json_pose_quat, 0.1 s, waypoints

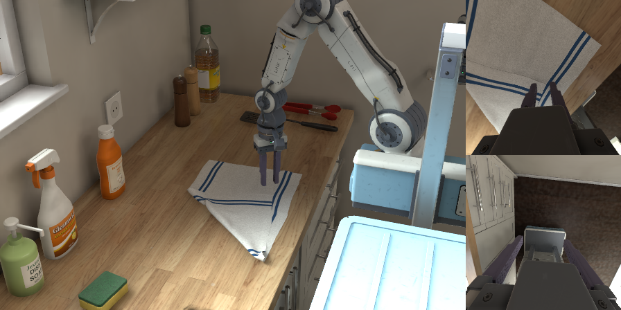R 607 54 1109, 0 0 -100, 0 -100 0, 80. L 359 507 958, -1 0 -100, 61 -79 0, 24. Camera -1005 106 1850, 81 30 -50, 34 -94 -2
{"right": {"position": [0.607, 0.054, 1.109], "rotation": [0.000, -1.000, 0.000, 0.000], "gripper": 0.080}, "left": {"position": [0.359, 0.507, 0.958], "rotation": [0.001, -0.946, -0.325, 0.003], "gripper": 0.024}}

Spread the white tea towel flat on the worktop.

{"left": {"position": [0.350, 0.501, 0.934], "rotation": [0.000, -0.944, -0.330, 0.001], "gripper": 0.025}}
